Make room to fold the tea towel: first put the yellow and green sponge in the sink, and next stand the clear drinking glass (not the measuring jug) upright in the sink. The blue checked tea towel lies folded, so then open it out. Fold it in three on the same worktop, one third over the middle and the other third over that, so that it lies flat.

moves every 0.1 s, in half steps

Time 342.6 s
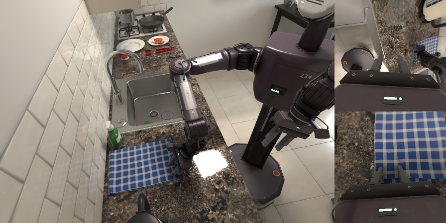C545 R484703355446583487477501597042e503618431 L574644343461591487408463513042e672560335

R558506496e508494467
R570506495e514480456
R572506495e519470447
R572506495e523468447
R570506495e527472444
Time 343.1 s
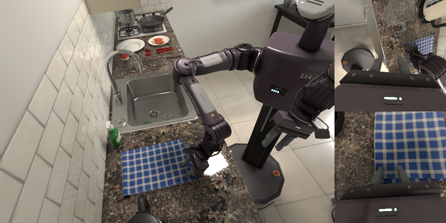C545 R500703353446583487477501597042e506612420 L574644342461591487408463513042e672560336

R570506495e533470441
R566506497e535468445
R542506500e524482465
hold
hold
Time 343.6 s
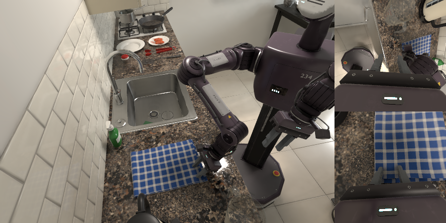C545 R512703352446583487477500597042e512605410 L574644342461591487408463513042e672560335

hold
R504506501
Re507490493
hold
hold
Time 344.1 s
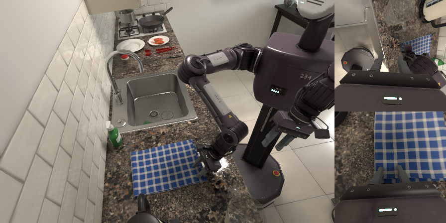C545 R512703352446583487477501597042e513604409 L574644342461591487408463513042e672561335

R502504502
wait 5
R503504504502500498490
R503504504502500498490
R503504504500500500490
R502502502500500500490
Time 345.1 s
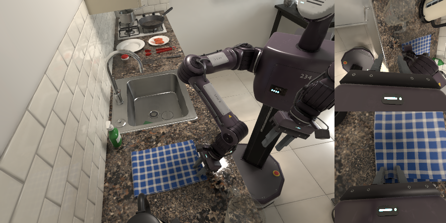C545 R512703352447583487477500597032e513604410 L574644342461591487408463513042e672560336

R503504504502500498490
R501504504502500498490
R503504504500500500490
R502504502
R502504502500500500490
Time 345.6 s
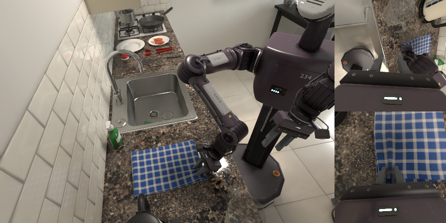C545 R512703352446583487477501597023e513604410 L574644342461591487408463513042e672560336

R501502504502500500490
R501504504502500498490
hold
R503502504500500500491
R503502504500500500494
R501504504500500500494
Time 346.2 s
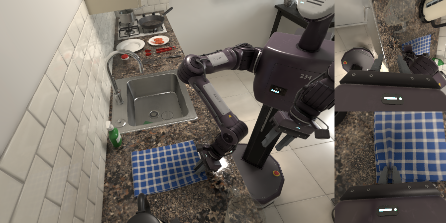C545 R512703352447584487477500597013e513604410 L574644342461591487408463513042e672560336

R500502502500500500494
R502502502502500500495
R502502502
hold
hold
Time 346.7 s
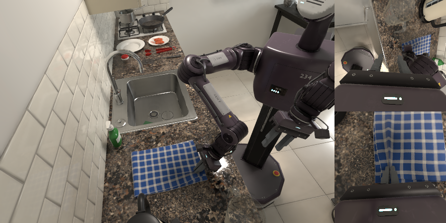C545 R512703352447584488477500597003e513604410 L574644342461591487408463513042e672560336

hold
hold
R495486507
R489468511
R486458514e495468523
R486460514e501458520
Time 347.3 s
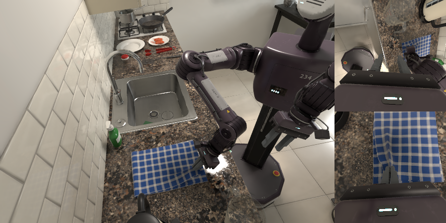C545 R510698354447584488477500597003e512599414 L574644342461591487408463513042e672560336

R493474509e503474510
Re502492502
hold
hold
hold
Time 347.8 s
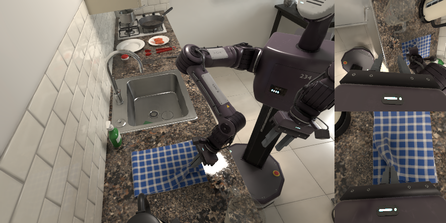C545 R509694355447584488477500597003e512596415 L574644342461591487408463513042e672561336

hold
R478472519493506495500 L491512505492514499500
R454446536489510489500 L479524507486528500500
R442442546486510488500 L471528510484534500500
R440450550486512488500 L469530510482534500500
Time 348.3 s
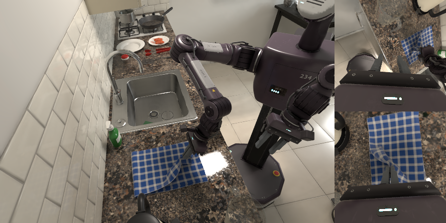C545 R499684363452586484484510598003e507593432 L569649343459590486413466535042e667560335

R438460552488514487500 L473530508482532500500
R439466554490516487500e488510596 L474528505484532500500e460498503
R439470556491518489500 L476528505484534500500
R442476552491516489500 L476528505484534500500
R466486533495510493500 L474530505484532500500
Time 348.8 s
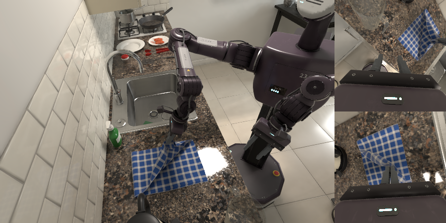C545 R483677376460590482499520598003e504598460 L561657345455588485427474563042e657561336

R491494511 L469530506482532500500
L460538505484530500500
L451548509486528500500e428520507
L435558513486524502500e413530511
L423564514488522502500e405542511
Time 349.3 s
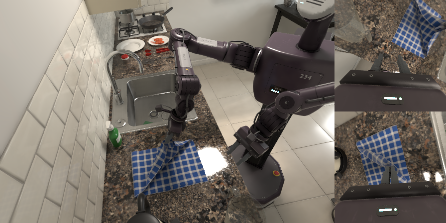C545 R481676378460590482501520598003e504599462 L545672348451586485450486585042e639565338

L419566515488522502500e405548515
L421566512488520502500e411558514
L421566512488520502500e421578498
L421566510488520502500e433598485
L421566510488520504500e440608488
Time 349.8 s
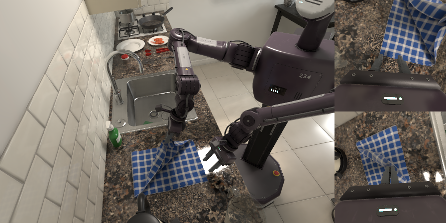C545 R481676378460590482501520598003e504598462 L522691351447584486469496595042e616584339

L427562512488520504500e449604497
L457536508492512501500e472566500
L488508504e492524499
L504496501500500502500e498504500
hold
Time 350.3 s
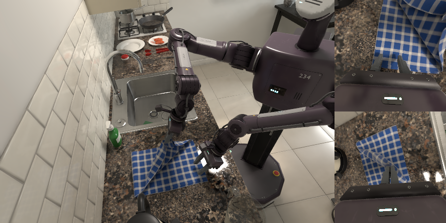C545 R482676378460590482501520598003e504599462 L514698353446583486476500597042e610598339

hold
hold
hold
L502500500
L504500497
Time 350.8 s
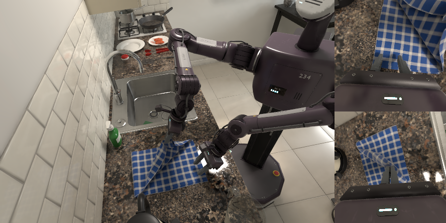C545 R481676378460590482501520598003e504599462 L513698352446583486476500597042e610598339

hold
hold
hold
L502506500
L502516498e497526492
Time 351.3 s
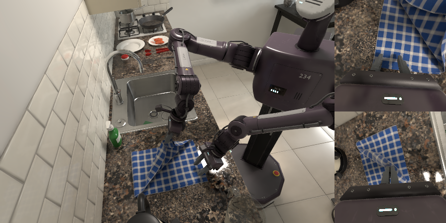C545 R481676378460590482501520598003e504599462 L513700352445583486476500597042e609598338

L502520498e498534488
L503518496e499528492
L504510497e497520496
Le498508500
hold
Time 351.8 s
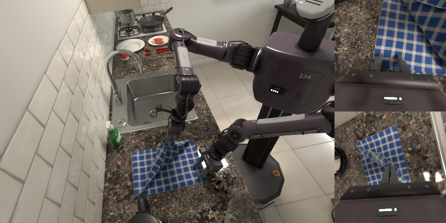C545 R481676378460590482501520598003e504599462 L513703352445583486476500597042e610603336

hold
hold
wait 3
L504500499e501514494
hold
hold
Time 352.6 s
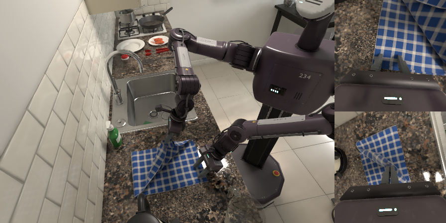C545 R481676378460590482501520598003e504598462 L513703351445583486476500597042e610605335

hold
L502500502500500500490
L502500502500500500490e499516496
L504500501500500500490e503520492
L504500499e501518494
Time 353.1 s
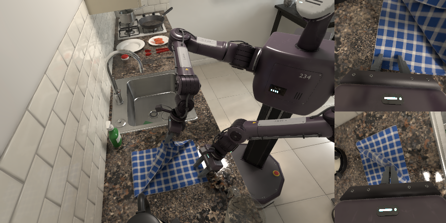C545 R481676378460590482501520598003e504598462 L513703352445583486476500597035e611606334

hold
L502500502500500500490
L502500502500500500490
L502500500500500500490
L502500502
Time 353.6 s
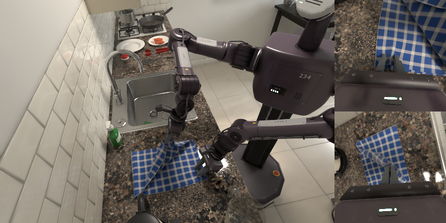C545 R481676378460590482501520598003e504599462 L513703351445583486476501597022e611607334

L503500504502500500490
L503500504502500500490
L502500502500500500490
L502500502500500500491
L504500501500500500493
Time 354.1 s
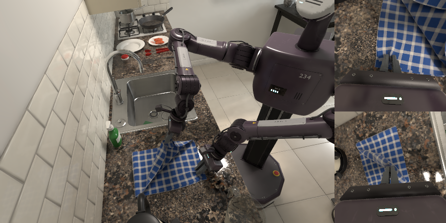C545 R481676378460590482501520598003e504599462 L513703352446583486476500597004e611607334

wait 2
L502500502
L502494502
L501478504
L499462504
L499454504
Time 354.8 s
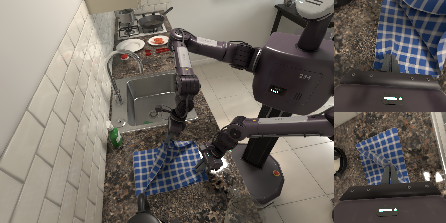C545 R481676378460590482501520598003e504599462 L513699352446583486476500597004e611605334

L499460504
L501478504
hold
hold
hold
hold
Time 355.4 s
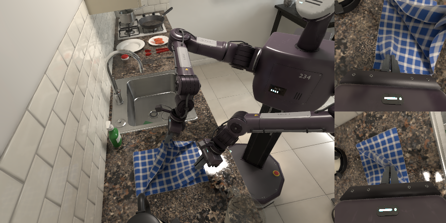C545 R481676378460590482501520598003e504599462 L512693353446583486476500597004e612602334

hold
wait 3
L506522497
L509544495500500500511
L509542495
L507528495500500500537
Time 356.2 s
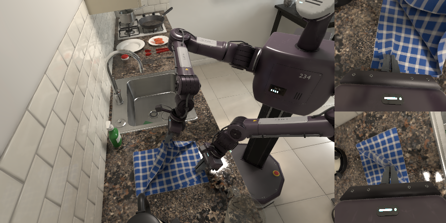C545 R481676378460590482501520598003e504599462 L513700352446583486476500597004e611606334

L506514499
hold
hold
L502498500500500500503
L503488506
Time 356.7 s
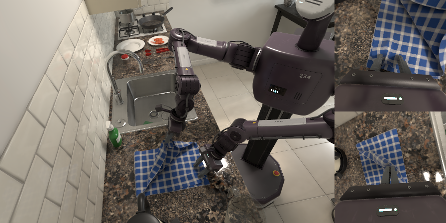C545 R481676378460590482501520598003e504599462 L513702352446583486476500597044e611608334

L502478514
L498482533
L496490549
L498496534
L502498512500500502497
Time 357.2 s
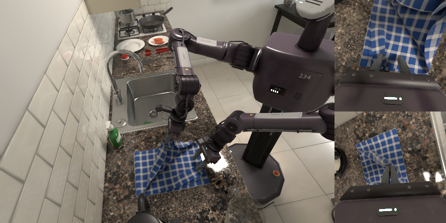C545 R481676378460590482501520598003e504599462 L513699360446583486476501597044e609606337

L502498500500500502497
L504498497500500500497
hold
L502498502
hold
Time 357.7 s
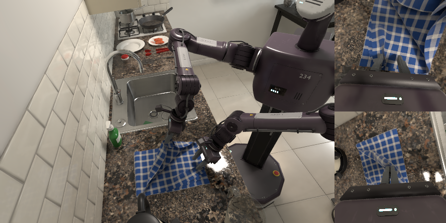C545 R481676378460590482501520598003e504599462 L512699359446583486476500597041e609606337

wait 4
L504498501
hold
hold
hold
L506498497500500500487
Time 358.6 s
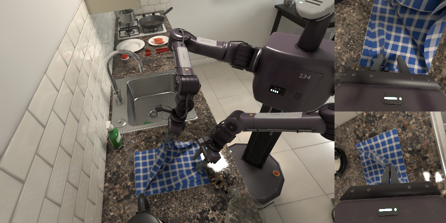C545 R481676378460590482501520598003e504599462 L513699360446583486476500597041e609606337

L508498497500500500473
L508498497
L507498495500500500460
L507500495
L508500497
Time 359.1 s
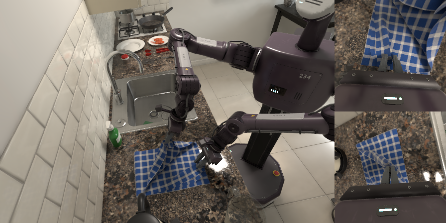C545 R481676378460590482501520598003e504599462 L514700358446583486476500597008e610606335

hold
hold
L502498500
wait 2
L504482499
L504464497
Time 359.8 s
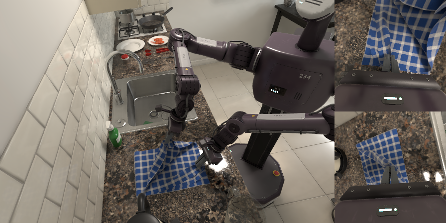C545 R481676378460590482501520598003e504599462 L514698358446583486476500597002e610605335

L503458496
L505464495e506478501
L504476497
hold
hold
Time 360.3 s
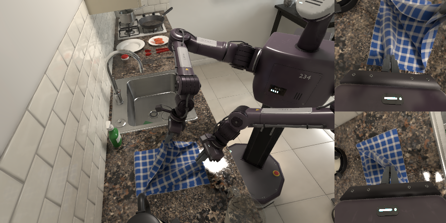C545 R481676378460590482501520598003e504599462 L514691357446583486476500597002e612600335

hold
hold
hold
R502494498498502500500 L506492499502498500500
R492470487490512497500 L515462492510488497500
R484444474481522492500 L526428482517476492500
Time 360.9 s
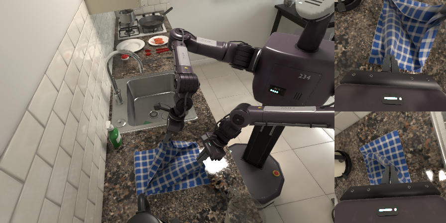C545 R479672375460590479507525596003e504598462 L516685356448585487470496595002e613599334

R482436468479528491500e503482492 L534414479521472489500
R480434468479528491500e504478487 L534412481521472487500
R479434466479526493500 L534414479521472487500
R480434468477528493500 L532414480519472489500
R482432468477528491500 L530412482519472491500
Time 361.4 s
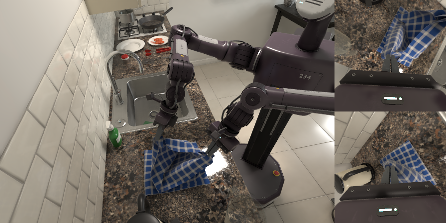C545 R473654366461587471535543583003e505594460 L524661350460591492445483582002e621589331

R485428466477526493500 L530410482518472498500
R487420463477528495500 L528406480513474508500
R489412461477528495500e512464468 L527402478509474519500e552470483
R491408461477528495500e520450467 L527398476505474526500e558470482
R493406461477528495500e520454465 L525398479504474528500
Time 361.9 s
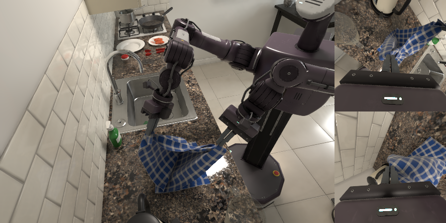C545 R469631355457582463557556559003e508585454 L531634344449586490430466563002e634581327

R493408463477528495500e519462461 L524400481505474526500
R491412463477528495500e525456460 L521400479505476526500
R489410463477528495500e528456456 L523400479505476526500e549472502
R491406463477528497500e528462452 L525396477505474526500e552462509
R498408466477528497500e532462453 L523396479505476526500e542468513
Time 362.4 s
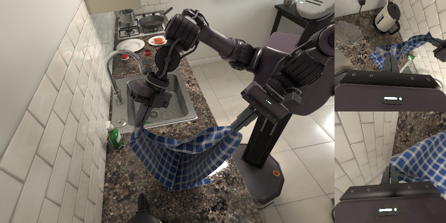C545 R465606345451576458573563528003e515574444 L537606337433572480428445543002e649573326

R498406468475524497500e537462459 L522398481503478524500
R498404470470516500500e523476477 L520402481501482522500
R498406472466510502500e509488495 L516404484498486518500e527466525
R499406476464506505500e504492503 L514404486496488517500e524462531
R503404477462504505500e504494503 L513402488496488517500e516472528
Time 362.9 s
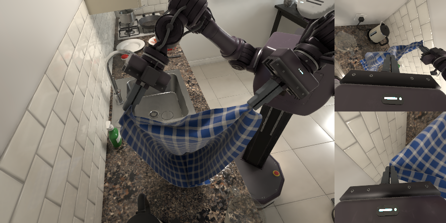C545 R464580336444561444574567499003e521567441 L541579332425558469434432533002e658564332

R505402479462504505500e500500500 L514404486496488517500
R505402477464506505500 L514404484496488517500
R503404475464506505500 L514404484496490517500
R505402475464506505500 L514402484496490517500
R505402479464506505500 L516402484496488517500
